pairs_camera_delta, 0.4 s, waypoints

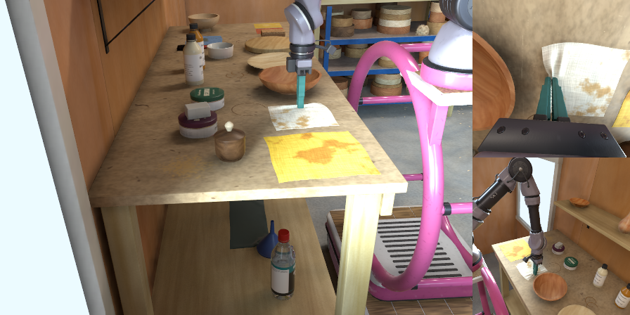R 185 -157 1264, 3 88 47, 8 47 -88, 2. Camera 475, -3 -88 -47

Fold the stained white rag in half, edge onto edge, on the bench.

position x=+1 y=-9 z=-17 grip=-2
